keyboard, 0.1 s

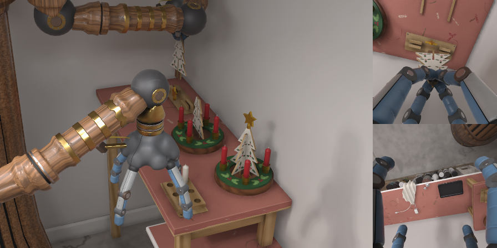R -60 804 1025, 0 100 0, 57 0 82, 195, tips 0 -110 179, 109 0 179, 0 109 179, -109 0 179. L 0 849 2161, -1 100 0, -99 -1 15, 5, tips 0 12 178, 11 3 177, -1 -13 178, -12 -3 178. Base. Camera 1147, 2 51 86, 100 -3 0

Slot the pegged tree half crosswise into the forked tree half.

L> d5 r7 s18 q4 x5
